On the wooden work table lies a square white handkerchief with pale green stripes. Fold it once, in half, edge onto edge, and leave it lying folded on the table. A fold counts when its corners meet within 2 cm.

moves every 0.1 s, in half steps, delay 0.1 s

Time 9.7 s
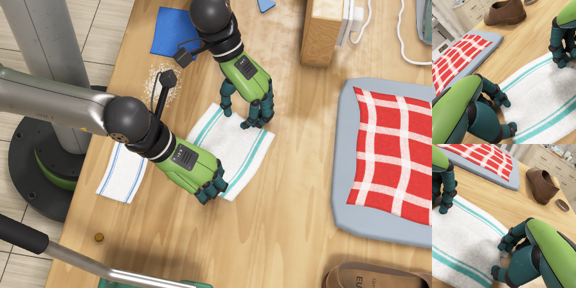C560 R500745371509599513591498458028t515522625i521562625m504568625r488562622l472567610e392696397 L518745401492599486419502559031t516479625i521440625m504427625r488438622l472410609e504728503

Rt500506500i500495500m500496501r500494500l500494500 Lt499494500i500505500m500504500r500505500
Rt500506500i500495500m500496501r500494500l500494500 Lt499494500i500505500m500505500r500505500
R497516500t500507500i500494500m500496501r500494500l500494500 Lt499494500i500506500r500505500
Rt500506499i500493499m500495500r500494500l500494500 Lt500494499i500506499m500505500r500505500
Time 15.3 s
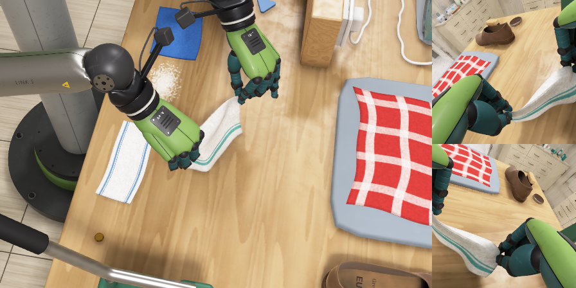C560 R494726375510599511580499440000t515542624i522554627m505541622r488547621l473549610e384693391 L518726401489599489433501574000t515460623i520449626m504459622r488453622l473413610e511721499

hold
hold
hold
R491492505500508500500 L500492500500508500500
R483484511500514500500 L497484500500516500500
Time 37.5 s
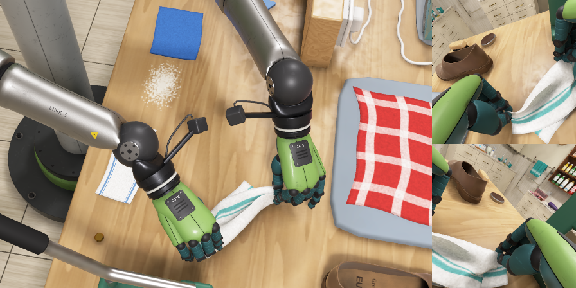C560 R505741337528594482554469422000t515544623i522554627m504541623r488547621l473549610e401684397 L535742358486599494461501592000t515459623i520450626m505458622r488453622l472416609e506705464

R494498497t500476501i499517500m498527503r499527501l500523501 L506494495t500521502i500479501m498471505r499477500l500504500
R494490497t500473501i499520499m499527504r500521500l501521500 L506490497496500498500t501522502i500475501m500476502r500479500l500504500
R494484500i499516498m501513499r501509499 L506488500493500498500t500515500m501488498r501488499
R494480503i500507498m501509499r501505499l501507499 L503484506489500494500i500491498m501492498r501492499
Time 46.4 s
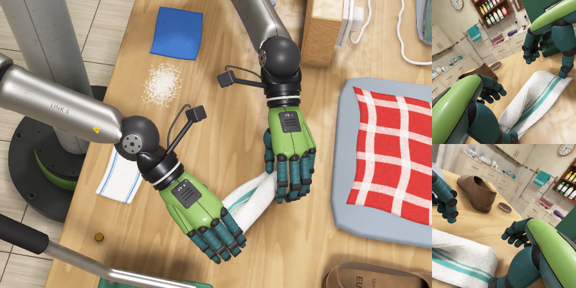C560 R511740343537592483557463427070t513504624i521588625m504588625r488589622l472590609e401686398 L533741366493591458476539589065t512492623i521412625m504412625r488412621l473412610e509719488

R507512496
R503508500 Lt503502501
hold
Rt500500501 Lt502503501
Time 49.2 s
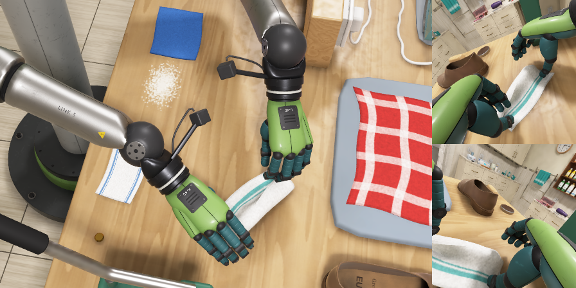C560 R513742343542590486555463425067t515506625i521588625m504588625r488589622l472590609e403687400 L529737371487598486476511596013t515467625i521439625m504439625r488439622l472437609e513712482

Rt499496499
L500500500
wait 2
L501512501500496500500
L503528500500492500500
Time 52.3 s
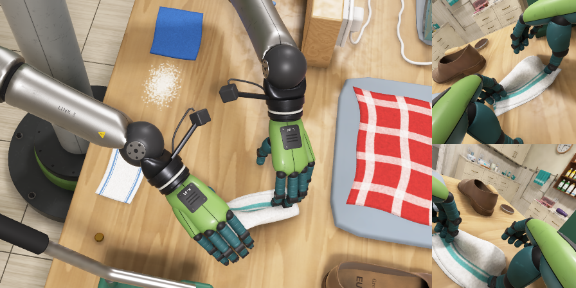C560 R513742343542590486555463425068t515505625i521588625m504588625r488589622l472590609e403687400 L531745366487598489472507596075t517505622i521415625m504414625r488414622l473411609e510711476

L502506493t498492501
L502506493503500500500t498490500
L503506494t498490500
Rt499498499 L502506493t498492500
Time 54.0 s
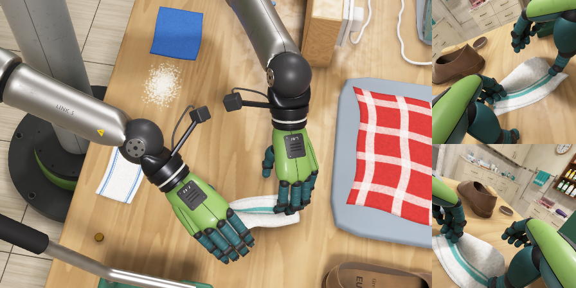C560 R513739343542590486555462425070t513503625i521588625m504588625r488589622l472590609e402687399 L532745363486599492472504596061t515490624i521415625m504414625r488414622l473412609e509708471

R476468506
R473476503e456490467 Lt500500501
R482486501
hold
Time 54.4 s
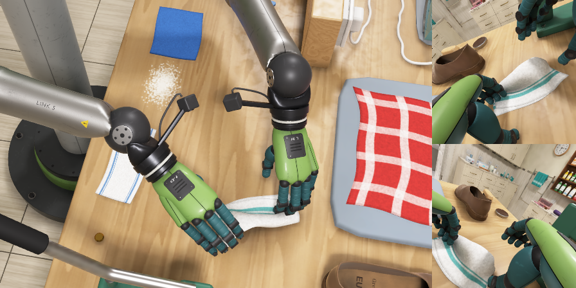C560 R508732344542589485555462425068t514505625i521588625m504588625r488589622l472590609e393685393 L532745363486599492472504596061t515490625i521415625m504414625r488414622l473412609e509708471

Lt501501500
hold
Ri500497500m500497500r500498500l500497500
R500502503t501506499i500491500m500492500r500492500l500492500 L499508501500500500500
R498506507500500503500t501510500i500487500m500488500r500488500l500488500 Lt501502499
R498508507t501510500i500488500m500488500r500488500l500488500
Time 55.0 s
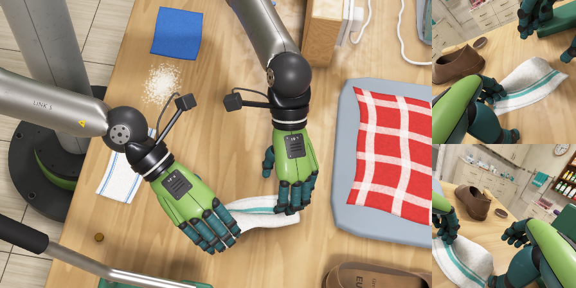C560 R508732344542590485555462425063t514507625i521584625m504585625r488586622l472585609e392685392 L532745363486599492472504596061t515490625i521415625m504414625r488414622l473412609e509708471

R498506507500500503500t500511500i500488500m500488500r500488500l500488500 L499506501
R497506506t500510500i500488500m500488500r500488500l500488500 Lt501502500
R497506506500500503500t500510500i500489500m500488500r500488500l500490500
R498506507t500510500i500495500m500495500r500494500 Lt501503501
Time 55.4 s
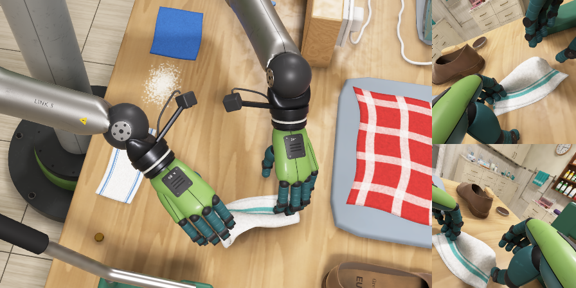C560 R507733345540590485556463425033t515520625i521568625m504569625r488569622l472569609e391685392 L532745363486599492472504596061t515491624i521415625m504414625r488414622l473412609e509708471

R498504507500500503500t500505500i500499500r500496500
R498506504501500504500t500509498i500494499m500496499
R498506504t500502500i500498500m500497500
R498506507500500503500t500504499i500498500m500499500
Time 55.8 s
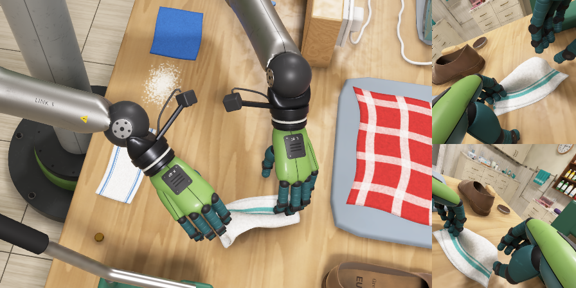C560 R506735347538591486556465425017t515530624i521561625m504563625r488562622l472563609e391686392 L532745363486599492472504596062t515491625i521415625m504414625r488414622l473412609e509708471

R498506507500500503500t501514496i499494498m500497499
R498504507500500503500t500501500i499500500m500499500 Lt500503500
R498506507t500506498i500497499m500497499
R504516502t499493502i501504501m500502500
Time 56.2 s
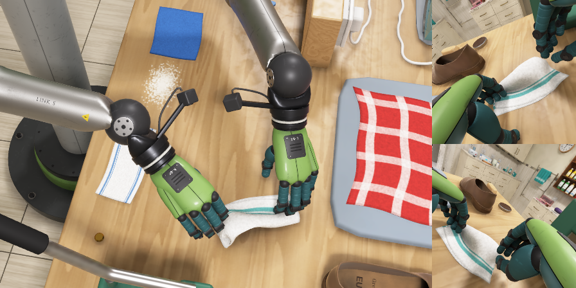C560 R506736348536592486557466425003t516540622i520556624m504559625r488562622l472563609e391686392 L532745363486599492472504596062t515491625i521415625m504414625r488414622l473412609e509708471

R510524496m500502501
R512526495
R510526493t500498501
R509522495 Lt500504500
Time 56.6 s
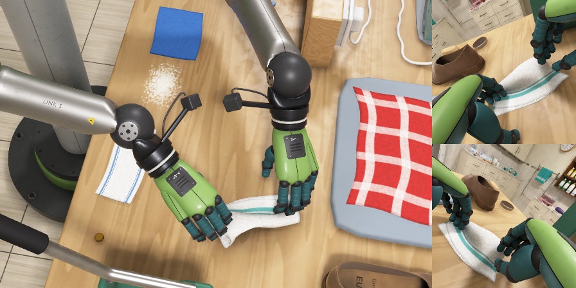C560 R508740348536592486557466425012t515533624i521560625m504561625r488562622l472563609e394688394 L532745363486599492472504596062t515491625i521415625m504414625r488414622l473412609e509708471

R506516497
R501512499
R501512499
hold
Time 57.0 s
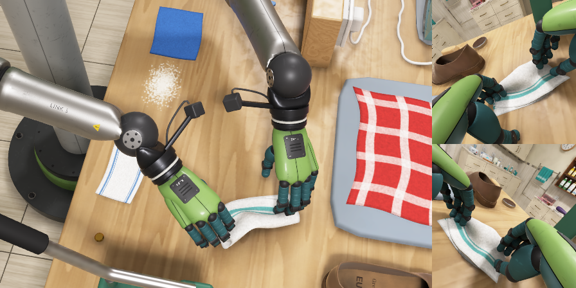C560 R509744347536592486557466425013t515533624i521560625m504561626r488562622l472563609e397689396 L532745363486599492472504596062t515492625i521415625m504414625r488414622l473412609e509708471

Lt500503499
hold
hold
R499506501t500497501 L500506503
R494506505 L497506508503498500500
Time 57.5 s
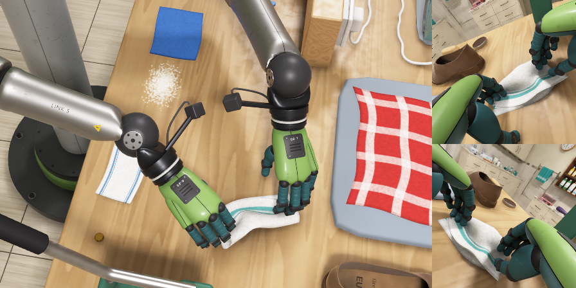C560 R509744347536592486557466425011t515535624i521560625m504561626r488562622l472563609e397689397 L532745363486599492472504596064t515493624i521415625m504414625r488414622l473412609e509708471

R491506511t499496501 L491504517504496502500
R487508518 L486504526506494503500t500500501
R482508525t499494501 L483504535507492505500t500498501m500502500
R479510527t499492501 L480504540506492503500
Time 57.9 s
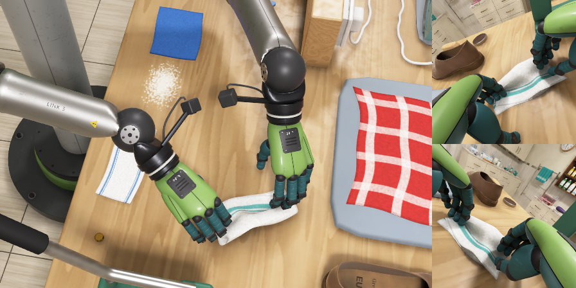C560 R507745350536592485557466425008t516537623i521560625m504561626r488562622l472563609e394691395 L530745367485599494469501595066t515494624i521415625m504413625r488414622l473412609e510710474

R479512527t499491502 L480506543504492502500t500498500
R482514528t498490502 L480506540503492503500m500502501
R482514525t498489503 L481506536501492501500m499503501
R485516519t497487503 L485506528
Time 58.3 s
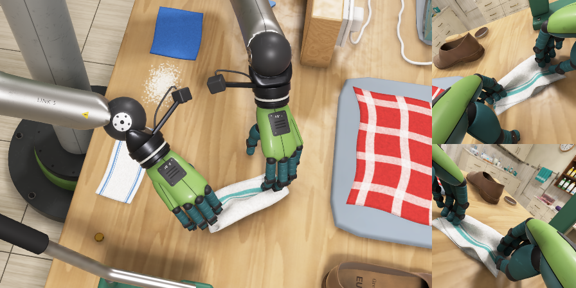C560 R503745356537592485557465425007t516539622i521560625m504561626r488562622l472563609e388694393 L526744375485599494463500593063t515492624i521415625m504413625r488414622l473412609e511714482

R488514514t497485503 L492508521504496502500
Rt497484504 L495508513
R496514504t496482504
Rt496481504 L499508501501500501500m500502500
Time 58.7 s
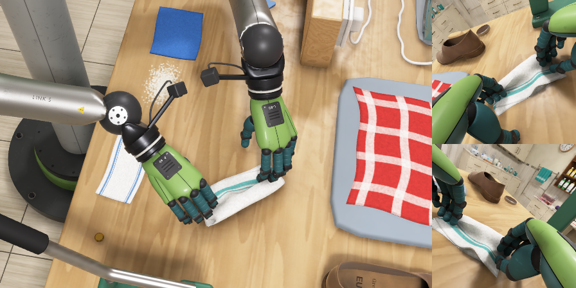C560 R501745358537592485557465425007t516539623i521560625m504561626r488562622l472563609e385695393 L524744379485599494460500592062t515492624i521415625m504414625r488414622l473412609e511716486

Rt496480504 L499508501
Rt496480504
Rt496479503
Rt496478503 L501508504
Rt496478503 L502506509
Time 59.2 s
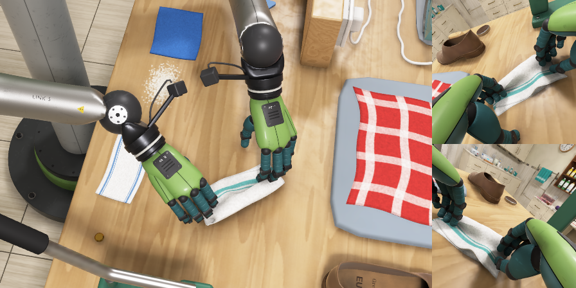C560 R501744358537592485557465425008t516537624i521560625m504561626r488562622l472563609e385695392 L524744379485599493460500592062t515492624i521415625m504415625r488414622l473412609e511716487

Rt495477503 L505506512m500502501
L505506512
Rt495476502 L505508512
Rt495476502 L505508512
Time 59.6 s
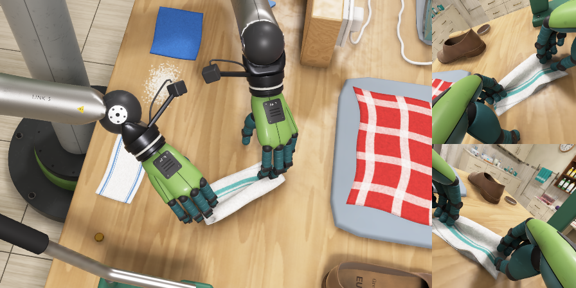C560 R501744358537592485557465425010t516536624i521560625m504561626r488562622l472563609e385695392 L525744380485599493461500592062t515492624i521415625m504415626r488414622l473412609e512716488

L502508509m500501500
Rt495477502
Rt498494501i500499500m500498499r500495500l500495500
R496522501500500503500t500503499i499497499m500497499r500493500l500494500
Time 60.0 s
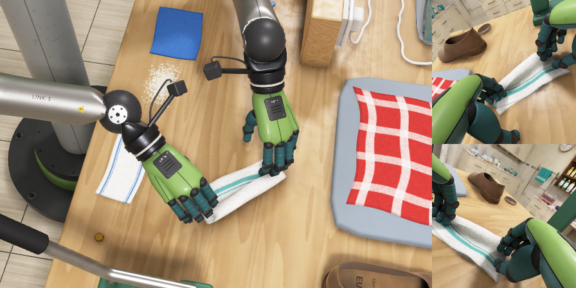C560 R501744358537592486557465425012t516533624i521560625m504561626r488562622l472563609e385695392 L525744382485599493461500592062t515492624i521415625m505414625r488414622l473412609e512717490

R497520500t500508498i499495499m500496499 Lm499502500
Rt500507498i500495498
Rt499502500i500497499l500499500
Rt499499501i500499500r500499500l500498500
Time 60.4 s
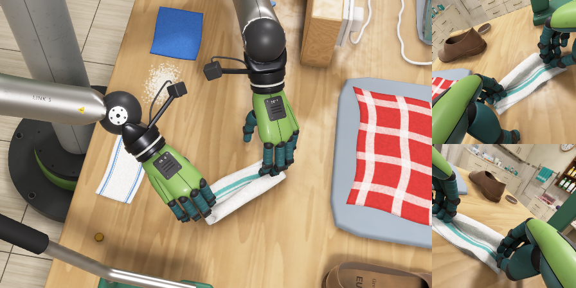C560 R501746358536592486557466426000t517542621i521555624m504557625r488555622l472557609e385695393 L525744382485599493461500592062t515492624i521415625m505415625r488414622l473412609e512717490

R499510499501500501500t499497502i500501501 Lm499501500
Rt499495502r500498500 L500506503
Rt499494502l501499500 L501502504
L501498507m499501501
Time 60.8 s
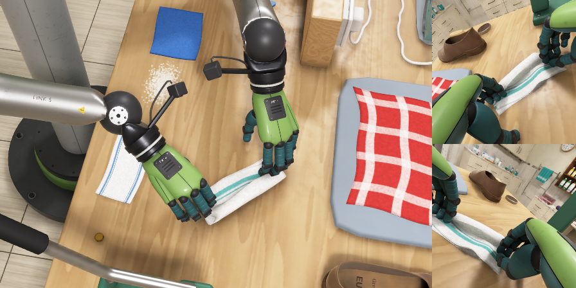C560 R501745358536592486558466426000t517543622i521556625m504557625r488554622l472556609e385695393 L525744382485599494461500592062t515492624i521415625m504415625r488414622l473412609e512717490

Rt498493502i500501500l500499500 L500492508
L500486508
Rm500500501 L501478507m500499500
L501468507
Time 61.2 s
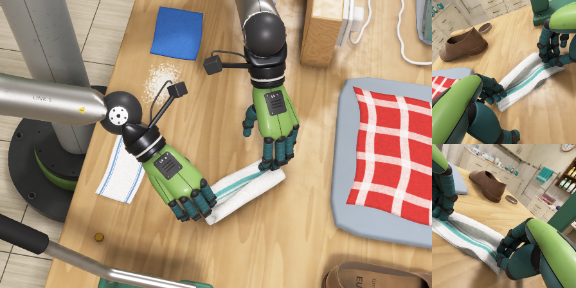C560 R501745358536592486558466426000t517542622i521557625m504557625r487554622l472555609e385695393 L525742384484599494460499592062t515492624i521415625m503416626r488414622l473412609e513716491

Rt498493502 L504460507m501499499
L503462506
L503476503
hold
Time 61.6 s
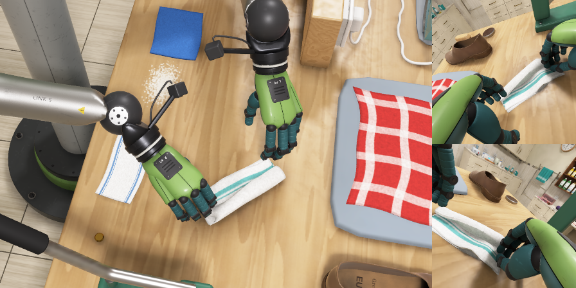C560 R501745358536592486558466426000t517542622i521557625m504556625r488554622l472554609e385695393 L525734385485599494460499592062t515492624i521415625m504415625r488414622l473412609e515714491

Rt498492503
Ri500501501
R497510500500500500500m500501500l500501500
R499508499494500497500t498487503i500505501m500506501r500506501l499507501
R500504497492502497500t498481502i500512500m500513500r500514500l499514501
R502504496497502500500t498478502i500515500m500516500r500517500l500518500
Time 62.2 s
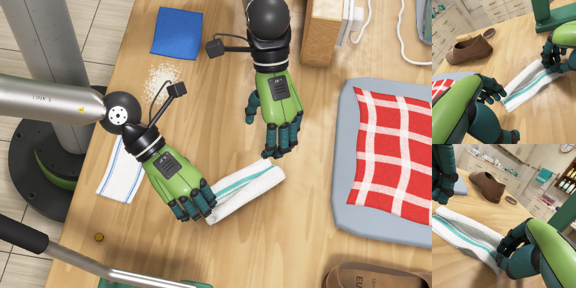C560 R501745358537591484557464426003t517541622i521559626m504558625r488554622l472557610e384696393 L526734385484599494460499592062t515492624i521415625m504414625r488414622l473412609e515714491

R503504494504500504500t498478502r500511499l501511499
R505506493509500510500t498478502r500509500l501508499
R505508493511502512500t498479502
R503508494509502510500t497479502
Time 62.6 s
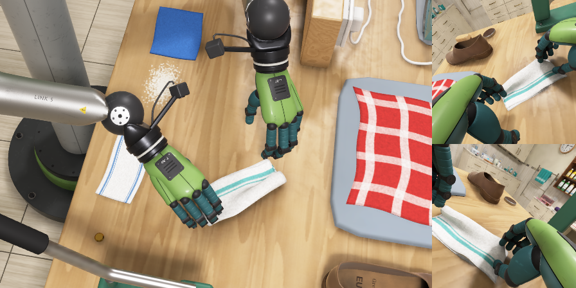C560 R502744357535593485558466425030t517529622i521574626m504574625r488571622l472574609e386694393 L526734385484599494460499592062t515492624i521415625m504414625r488414622l473412609e515714491

R503510494508500509500t497480502
R503512494508500509500t496482502
R503512494508500509500
R502514493508500509500t496485501
